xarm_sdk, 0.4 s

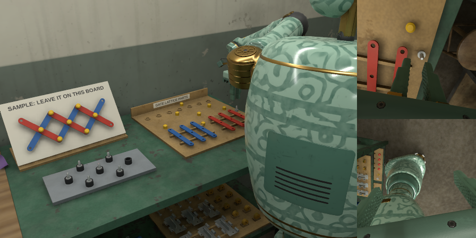R 344 -201 332, 0 0 -100, 0 -100 0, 110. L 463 457 81, -1 0 -100, 93 -37 -1, 20. Base. Camera -804 -140 628, 74 53 -42, 57 -82 -3
right.set_servo_cartesian([344.2, -201.4, 331.6, -180.0, 0.1, 0.0])
right.set_gripper_position(850)
left.set_servo_cartesian([462.8, 457.5, 81.0, -179.6, 0.2, 68.0])
left.set_gripper_position(152)
base.move(0.0, 0.0, 0.0)

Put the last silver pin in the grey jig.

right.set_servo_cartesian([344.2, -201.2, 331.6, -180.0, 0.1, 0.0])
left.set_servo_cartesian([474.2, 455.7, 41.2, -180.0, 0.2, 68.1])
base.move(0.0, -0.1, 0.0)
